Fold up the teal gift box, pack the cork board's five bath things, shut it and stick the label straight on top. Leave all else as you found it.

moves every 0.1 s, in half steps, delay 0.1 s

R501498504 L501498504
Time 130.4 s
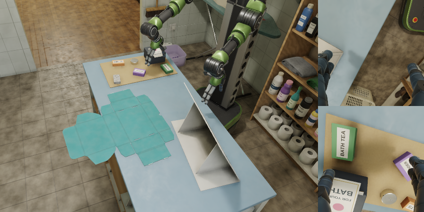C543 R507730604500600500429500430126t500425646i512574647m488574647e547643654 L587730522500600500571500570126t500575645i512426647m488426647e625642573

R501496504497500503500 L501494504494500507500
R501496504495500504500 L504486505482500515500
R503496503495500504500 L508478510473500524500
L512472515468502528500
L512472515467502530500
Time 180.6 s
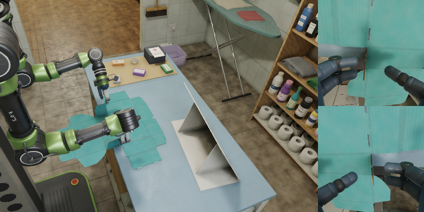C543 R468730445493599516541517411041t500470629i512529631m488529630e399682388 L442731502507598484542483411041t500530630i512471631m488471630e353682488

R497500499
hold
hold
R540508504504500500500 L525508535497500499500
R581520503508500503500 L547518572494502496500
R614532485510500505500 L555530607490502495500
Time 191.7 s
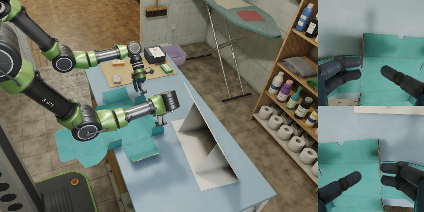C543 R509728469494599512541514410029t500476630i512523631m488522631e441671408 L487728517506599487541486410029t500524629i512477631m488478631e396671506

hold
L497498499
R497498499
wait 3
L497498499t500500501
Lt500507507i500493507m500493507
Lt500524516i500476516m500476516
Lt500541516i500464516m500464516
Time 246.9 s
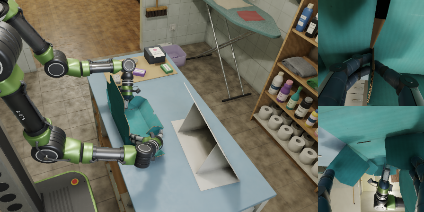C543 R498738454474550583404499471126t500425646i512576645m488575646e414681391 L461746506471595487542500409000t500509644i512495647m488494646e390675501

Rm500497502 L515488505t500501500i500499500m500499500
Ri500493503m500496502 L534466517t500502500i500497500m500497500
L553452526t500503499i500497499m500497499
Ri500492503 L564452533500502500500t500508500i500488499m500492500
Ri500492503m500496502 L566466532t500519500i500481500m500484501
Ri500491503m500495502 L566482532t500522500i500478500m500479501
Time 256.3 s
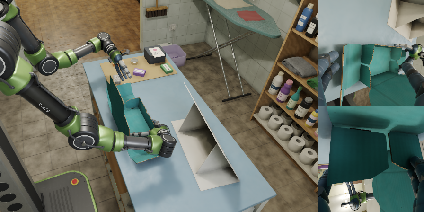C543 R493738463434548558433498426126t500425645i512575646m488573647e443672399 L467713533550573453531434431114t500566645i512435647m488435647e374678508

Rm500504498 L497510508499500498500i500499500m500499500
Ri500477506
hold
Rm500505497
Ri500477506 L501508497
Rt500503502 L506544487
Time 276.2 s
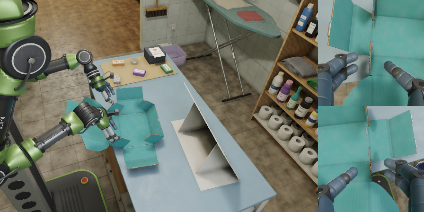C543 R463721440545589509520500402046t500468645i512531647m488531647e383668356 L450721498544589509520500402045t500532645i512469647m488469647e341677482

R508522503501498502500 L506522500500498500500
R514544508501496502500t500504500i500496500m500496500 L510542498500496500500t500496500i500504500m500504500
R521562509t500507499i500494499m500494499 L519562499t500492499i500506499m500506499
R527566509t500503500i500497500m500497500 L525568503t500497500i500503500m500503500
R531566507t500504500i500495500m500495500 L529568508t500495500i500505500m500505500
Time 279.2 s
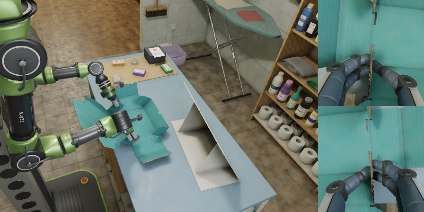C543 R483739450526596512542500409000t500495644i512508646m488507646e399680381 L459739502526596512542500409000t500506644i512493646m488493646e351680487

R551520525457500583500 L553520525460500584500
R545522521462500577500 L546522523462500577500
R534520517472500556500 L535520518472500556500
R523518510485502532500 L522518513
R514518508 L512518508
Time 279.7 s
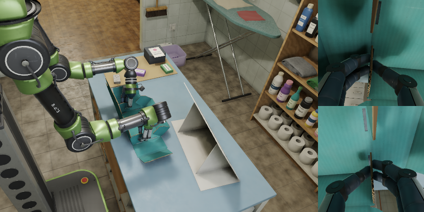C543 R492743454474596488542500409000t500495644i512508646m488508646e436680402 L468743506474596488542501409000t500506644i512493646m488493646e391680499

R509518505 L508520503
R506514504 L505516502
R503512503
R501508502501500497500
hold
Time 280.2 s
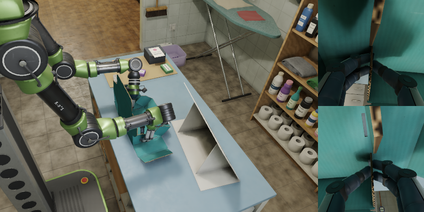C543 R493746455471595486542500409000t500495644i512509646m488508645e442678406 L469745507471595487542500409000t500506644i512493646m488493645e398678502

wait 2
Rt500515492i500487494m500487494
Rt500499500i500499500m500499500
Rt500498500i500501500m500501500
Rt500498500i500503500m500502500
Rt500497500i500504500m500503500
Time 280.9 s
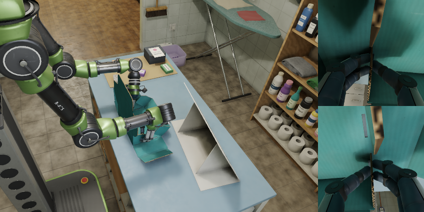C543 R494746455471595486542500409000t500493645i512510647m488509646e442678406 L469745507471595487542500409000t500506644i512493646m488493645e398678502

Rt500491500i500508500m500508500
Rt500481500i500515499m500518500
Rt500484501i500512500m500514501
Rm500509501 Lt500473483i500525486
hold
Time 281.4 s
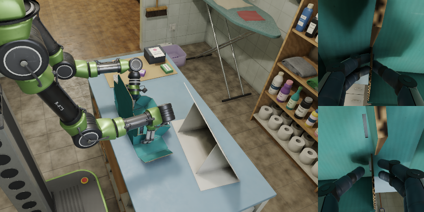C543 R493746455472595487542500409028t500477645i512522646m488523646e442678405 L470745507471595487542500409000t500506644i512493646m488493645e398678502

hold
hold
R506476504
R519434510
R530410512503516507500
R534420506508542520500
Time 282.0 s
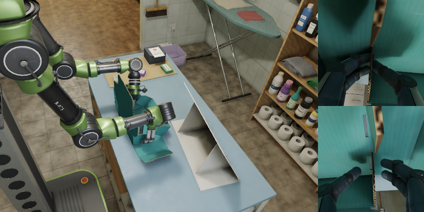C543 R494743455472595487542500409034t500474646i512525647m488525647e442678406 L470745507471595487542500409000t500506644i512493646m488493645e398678502

R532446498513568534500t500494500i500506500m500506500
R532462494515582539500
R532468494516588541500t500493500i500507500m500507500
R532470494516588541500t500488500i500513500m500512500
R531470492516590541500t500494500i500507500m500506500
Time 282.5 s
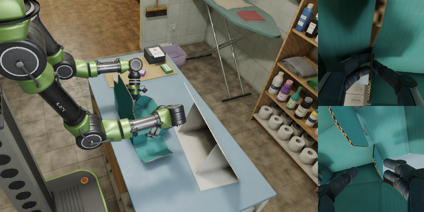C543 R502730456451586516492513401047t500468646i512531647m488531647e446677401 L470745507471595487542500409000t500506644i512493646m488493645e398678502

R531470492516588541500t500488500i500512500m500512500 Li500526485m500522489
R530478488516588541500t500496500i500504500m500505500
R526488483516588541500t500488500i500511500m500512500
R517506478516590541500t500495500i500505500m500506500
R506522476516590541500t500487500i500513500m500512500
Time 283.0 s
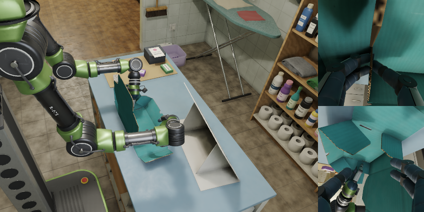C543 R508725455450568554436513424069t500456646i512542647m488543647e440679396 L470745507471595487542500409000t500506644i512493646m488493645e398678502

R497536475516578535500t500495499i500506499m500505499
R491540476512558525500t500488499i500513499m500512499
R491534482507536517500t500483500i500517500m500517500
R494522490t500480500i500520500m500521500
Rt500485500i500515500
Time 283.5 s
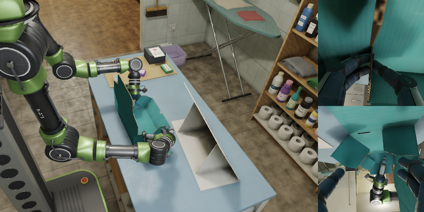C543 R508731451472551581405499468109t500436646i512563647m488562647e424682393 L470745507471595487542500409000t500506644i512493646m488493645e398678502

R497504499500502500500
hold
hold
R489510511499502498500
R481520523
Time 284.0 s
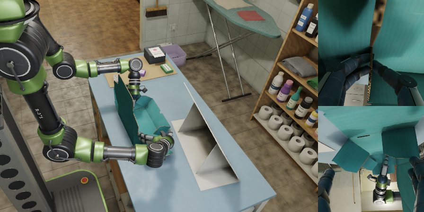C543 R508732450473551582405498469126t500425645i512574647m488574647e423682393 L470745507471595487542500409000t500506644i512493646m488493645e398678502

R476524531
R481522529
R488526520500502496500
R494530511502502493500 Li500527484
R496524506
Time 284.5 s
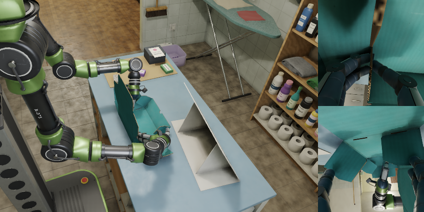C543 R505736455474551582405499470126t500425646i512574647m488574647e421682393 L470745507471595487542500409000t500506644i512493646m488493645e398678502

R496516501500500496500
hold
Ri500498501
Rm500497501
Ri500497501
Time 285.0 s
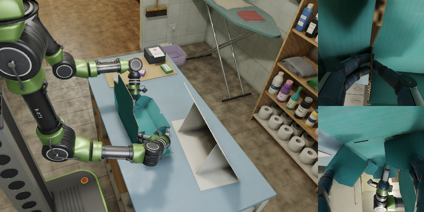C543 R506738456474550582404499471126t500425646i512575646m488576646e422682393 L470745507471595487542500409000t500506644i512493646m488493645e398677502

Lt500481489i500520489m500516493
Rm500496502 L499502498t500494497i500506497m500505498
Ri500496501 L506494500t500501500i500499500m500499500
Rm500496502 L523476510t500502500i500498500m500498500
Rm500495502 L544458524t500503500i500497500m500497500
Ri500497501 L558452533t500504500i500496500m500496500
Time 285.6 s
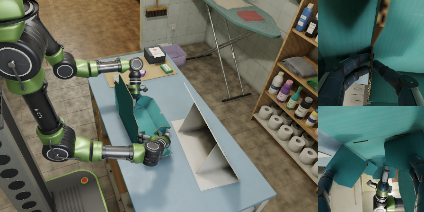C543 R505738456474550582404498471126t500425646i512573647m488576646e422682393 L471744508472595487542500409001t500509645i512490647m488491646e399677502

Rm500494502 L563460535t500514500i500487500m500487500
Ri500501500 L563476534t500525500i500480500m500479501
Ri500502500m500493503 L561488530t500506501i500496500m500496501
L553502526t500506501i500494500m500494501
Ri500503499 L545508521501500497500t500502500i500495500m500496500
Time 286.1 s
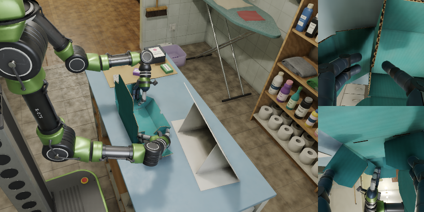C543 R506738456474550582404498471126t500425646i512572647m488576646e422682393 L486738515472595487542500409030t500525646i512478647m488478647e414670508

Rm500492503 L527508513
Ri500504499
Rm500491503 L503500501501500497500
Ri500504498 Lt500495500i500506500m500505500
Ri500505498m500490504 Lt500495500i500506500
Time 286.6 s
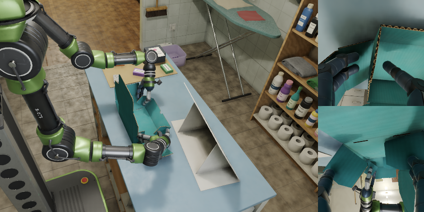C543 R505738456474550582404498471126t500425646i512572648m488576646e422682393 L489739516473596488542500409041t500530645i512471647m488472647e418668510

hold
Ri500506498m500490504 Lt500495500i500506500m500505500
Ri500506497m500489504 Lt500495500i500506500m500505500
Li500506500m500505500
Ri500506497m500488504 Lt500495500i500506500m500505500
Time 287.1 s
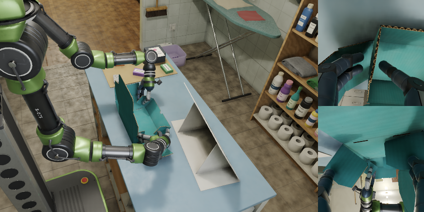C543 R505738456474550582404498471126t500425646i512572647m488576646e422682393 L489739516473596488542500409024t500522645i512480647m488480647e418668510

Ri500506497 Lt500496500i500506500m500505500
Rm500488504 Lt500496500i500506500m500505500
Rm500488504 Lt500496500i500506500m500505500
Lt500496500i500506500m500505500
Ri500504499m500487504 Lt500496501i500506500m500505500
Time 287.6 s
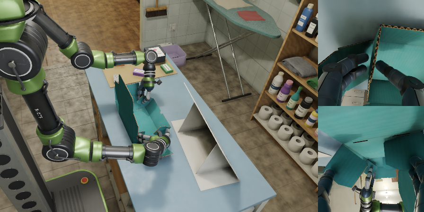C543 R505738456474550582404498471126t500425646i512575646m488575646e422682393 L489739516473596488542500409011t500516645i512488647m488486647e418668510

Lt500496500i500506499m500506499
Lt500495500i500505500m500506500
Lt500494500m500505500
Ri500503499 Lt500497500i500502500m500504500
Rm500487505 Lt500488494i500510495m500509496
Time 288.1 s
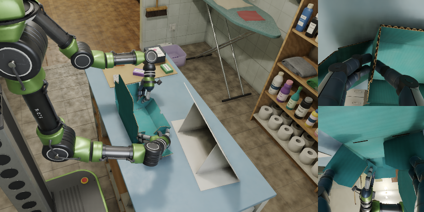C543 R505738456474550582404498471126t500425646i512575646m488575646e422682393 L489739516473596488542500409000t500511646i512494648m488493647e418668510

Rm500486505 Lt500478486i500519489m500518490
Lt500471480i500525485m500524486
Lm500523486
Ri500502499 Lt500472482
Lm500523486
hold
Rm500485504
Ri500502500
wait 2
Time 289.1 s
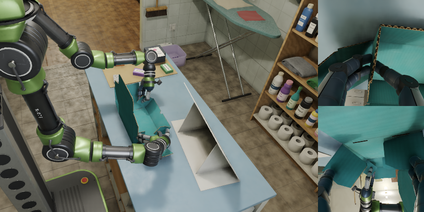C543 R505738456473550582404498470126t500425646i512574646m488574646e422682393 L489739516473596488542500409000t500508644i512496646m488494646e418668510

Ri500502499m500485505
L501498502
hold
hold
hold
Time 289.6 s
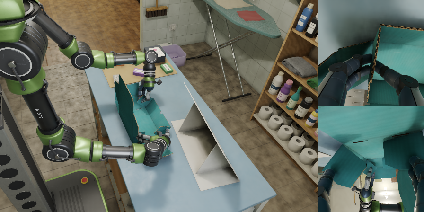C543 R505738456473550582405498470126t500425646i512574647m488574646e422682393 L490739517473596488542500409000t500508644i512496646m488494646e418668510

Ri500501499 L493504494506500489500
L487510488512500476500
L476514482520500458500
Ri500501500m500484505 L469518480525500447500
Ri500501500 L465522482528500440500
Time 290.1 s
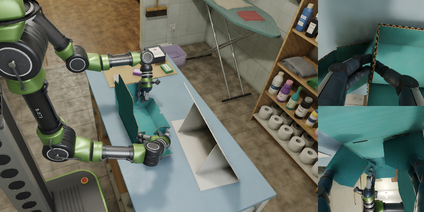C543 R505738456473550582405498470126t500425646i512574646m488574647e422682393 L488740515484598493542501409000t500508644i512495646m488495645e410673506

L466524483530500439500
L468526485525500447500t500473483i500525485
L473526485521500460500
L478526487512500476500
Rm500486505 L481524490
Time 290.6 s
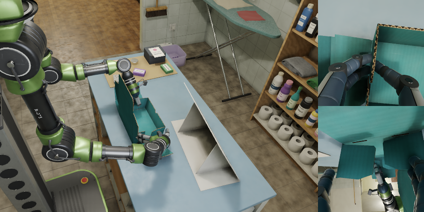C543 R505738456473550582405498470126t500425646i512574647m488573647e423682393 L483744513523597511542500409000t500508644i512495646m488495645e381681496

L484518493
hold
Rm500485504
Rm500485504
hold
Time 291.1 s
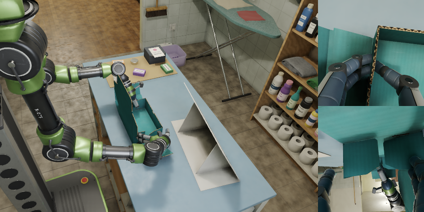C543 R505738456473550582405498470126t500425646i512574646m488574647e423682393 L481746512529595514543500410000t500508644i512495646m488494646e376682494

hold
hold
R495512510503482490500
R494512522505466490500
R492512529505452490500i500501500
R489510532505448491500
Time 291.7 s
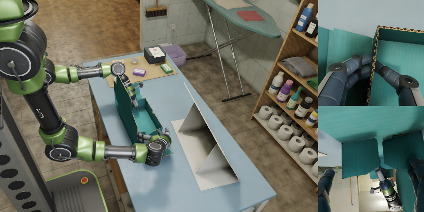C543 R505738457467550580407498463126t500425646i512574647m488573647e427682394 L481746512529595514543500410000t500508644i512495646m488494646e376682494

R486512531505448491500
R485510527505450491500m500487504
R484510526505456491500i500499500
R486510520505462491500m500489504
R490508513505474491500
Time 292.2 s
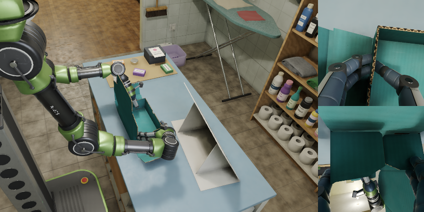C543 R502738463441547565425498434126t500425646i512575646m488569648e444678398 L481746512529595514543500410000t500508644i512495646m488494646e376682494

Ri500497501m500496501
Ri500495502m500501500
Rm500504499
Ri500494502m500506498
Ri500493503m500508498
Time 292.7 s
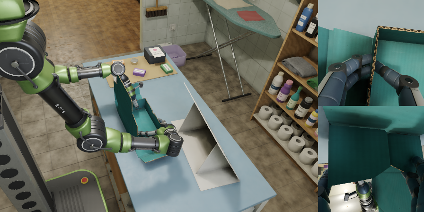C543 R501738465435548559433500426126t500425645i512577645m488563650e449676400 L481746512529595514543500410000t500508644i512495646m488494646e376682494

Ri500492503m500509497 Lt500483492i500516493m500515493
Rm500511496 Lt500497499i500503499m500503499
Ri500490504m500511496 Lt500501500i500499500m500499500
Ri500489504m500513495 Lt500502500i500498500m500498500
Ri500488505m500513495 Lt500503499i500497499m500497499
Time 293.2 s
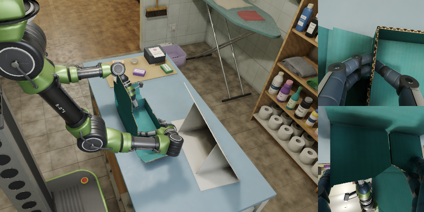C543 R502738465435548559433500426126t500425645i512578645m488566649e449676400 L481746512528595514542500409000t500510645i512494646m488493646e376682494

Ri500487505m500514494 Lt500506500i500492500m500492500
Ri500486506m500515494 Lt500517500i500481500m500483500
Ri500484506m500515493 Lt500519501i500479501m500480501
Ri500482507m500515493 Lt500514501m500482501
Rt500502501i500481507m500515493 Lm500485500
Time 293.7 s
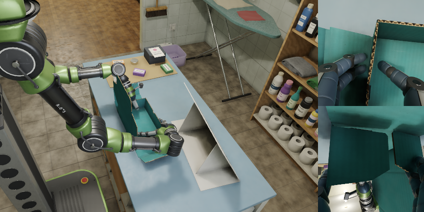C543 R502738465435548559433500426126t500424645i512580644m488570648e450676400 L481747512528595513542500409027t500524645i512479646m488481646e376682494

Ri500479507m500516493 Lm500488500
Rt500503501i500478507 Lt500501500m500490500
Ri500476508m500517492 L503492503496500506500
Ri500475508 L516472507489500521500m500495501
Ri500474508 L524442512482502531500m500497501
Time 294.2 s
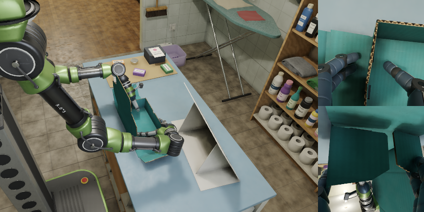C543 R502738465435549558433500426126t500424645i512580644m488571648e450676400 L481746512527595513542500409045t500531645i512470647m488467646e376682494

Rt500503501i500472508m500518491 L527408513478502521500m500502501
Rt500504502i500471509 L520390512480502508500m500505500
R493504498505500496500i500470509m500518491 L509394507m500506500
R491504499i500469509m500519490 L502406506490500495500t500502500i500498500m500502500
Ri500468509m500520490 L497416508483498489500
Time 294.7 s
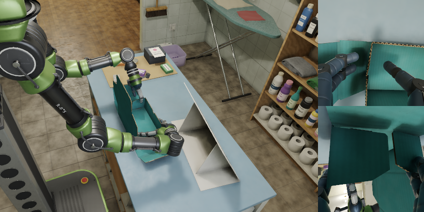C543 R502739465435549558433500426126t500425645i512580644m488571648e449676400 L485730514516599501541494409045t500531645i512470647m488468647e388680499

Ri500467509 L494420511474496482500t500507500i500493500m500494500
Ri500466509m500521490 L489424517468496478500t500509500i500491500m500491500
Ri500465509m500521489 L485428523466496474500t500506500i500494500m500495500
Ri500464509m500522489 L480432531466498473500t500511500i500489500m500489500
Ri500463509 L475440540466496473500t500505500i500495500m500495500
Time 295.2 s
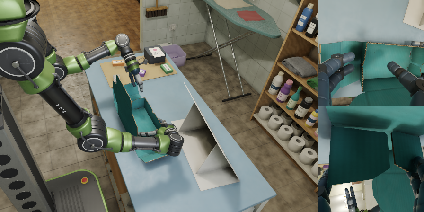C543 R502738465435549558433500425126t500425646i512579644m488571648e450676400 L484713516527595484542474413059t500539645i512463647m488462647e386680500

Ri500462509m500523488 L470452550464496473500t500512500i500488500m500488500
Ri500461509 L469476557464496473500t500504500i500495500m500496500
Rt500502501i500460508 L468508555464496473500t500511500i500488500m500489500
Ri500459508m500523487 L472540550469496476500t500505500i500495500m500495500
Ri500458508 L477560539476498482500t500512500i500488500m500488500
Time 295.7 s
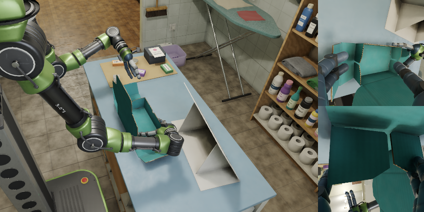C543 R502738465435549558433500425126t500425646i512578645m488572648e449676400 L479705525545581462536445425081t500549646i512452647m488452647e383681503

Ri500458508m500524486 L482562531484498487500t500515500i500485500m500485500
Ri500458508m500525486 L489542517
Ri500457508m500526486
Rt500503501m500527486 Lm500497499
Ri500456508
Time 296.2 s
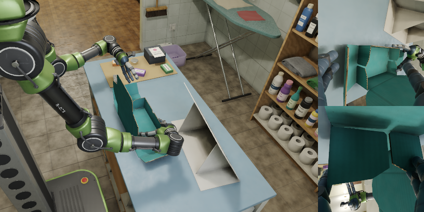C543 R502738465435549558433500425126t500425646i512577645m488571647e449676400 L476714531552571453531433433116t500567646i512434647m488434647e383680506

Ri500455508m500527485
Ri500454508m500527485
R495506498505502496500 L500528496
R493506494505506496500i500453508m500528484 L502574489
R494508491505510496500 L508604476
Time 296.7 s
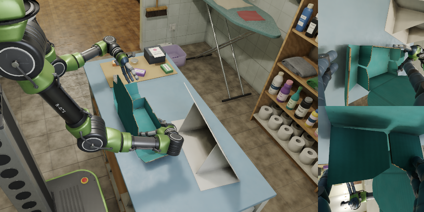C543 R502738464435549558433499426126t500425646i512577645m488572648e449676400 L476716531552571453531433432117t500568646i512433647m488433646e383680506

R494508490507512495500i500452508 L514608460
Rm500528483 L523584450
R491508495507506495500m500529483 L528556444
L525518447496500500500
R490508497 L520484453487500494500
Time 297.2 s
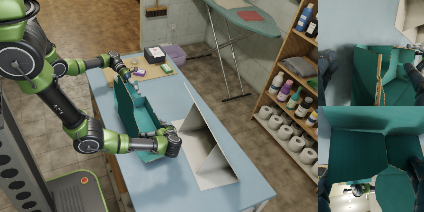C543 R502738463438549561430499429126t500426646i512575646m488572647e446677399 L480735522552571453531433433117t500568646i512433647m488433646e385680505

Rt500502501i500453507m500530482 L513462467479500489500
L508454477473500485500
L505458485467500483500
Rt500502501 L505464490467498483500
Rm500531481 L505472490469494480500
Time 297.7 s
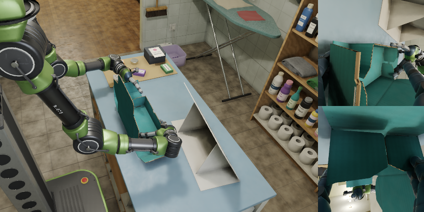C543 R502738463438549561429500429126t500425646i512575646m488572647e446677399 L483728516557558442525420445118t500568646i512433647m488433646e385680504

L504478488470492479500
L503486486470490479500
L503492486471490481500m500501501
Rm500531480 L502496489479492485500m500502501
L502498493487494490500
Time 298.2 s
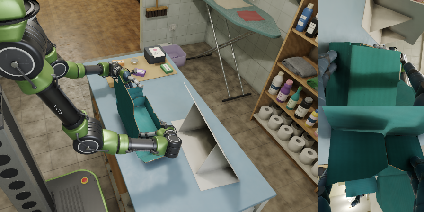C543 R502738463438549561429500429126t500425646i512575646m488572647e446677399 L484724514567537436517408465119t500568646i512433647m488431646e386680505

Rm500532480
Rm500532480 L499498498m500504502
hold
Rm500532480
Rm500533480 L499502498t500498500i500502500m500505501
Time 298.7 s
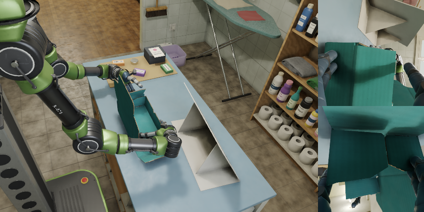C543 R502738463439549561429500429126t500425646i512575646m488572647e446677399 L484723513569533436514406468118t500568646i512433647m488432647e386680505

L496510501492500497500t500493502i500504501m500506502
Rm500533479 L495520504487500494500t500484503i500512502m500513503
L494528507484500493500t500472503i500520503m500521503
L493532505t500471500i500522502m500523502
Rm500533478 L496532501492502497500t500474497i500521500m500524500
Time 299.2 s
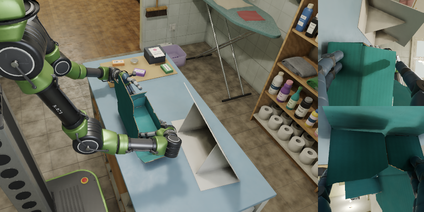C543 R502738463439549562429499430126t500425646i512576646m488573647e446677399 L484726515570527434512404474086t500548649i512447649m488443649e389679508

L496532495t500481495i500518497m500522498
Ri500452507 L497526493498500501500t500513498i500495497m500501497
L498520490504500505500t500512500i500497498m500502498
L500516485514502509500t500521500i500487499m500489498
Rt500502500 L506510483526504516500t500503499i500500499m500498499
